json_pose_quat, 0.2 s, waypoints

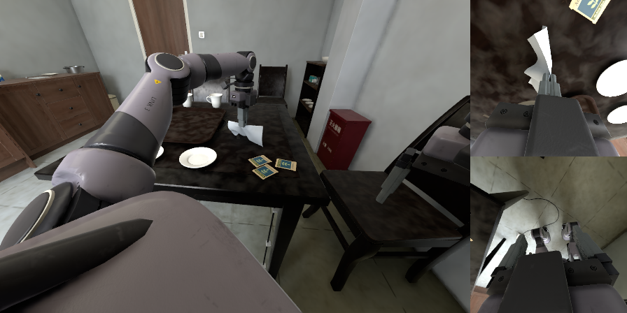R 435 12 876, 0 0 -100, 0 -100 0, 94. L 509 526 841, -2 -1 -100, -100 -7 2, 2. Camera 114 70 1081, 52 66 -55, 79 -62 0
{"right": {"position": [0.435, 0.012, 0.876], "rotation": [0.000, -1.000, 0.001, 0.000], "gripper": 0.094}, "left": {"position": [0.509, 0.526, 0.841], "rotation": [0.013, 0.732, -0.681, -0.003], "gripper": 0.002}}

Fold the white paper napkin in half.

{"left": {"position": [0.480, 0.519, 0.833], "rotation": [-0.010, 0.732, -0.681, 0.013], "gripper": 0.001}}
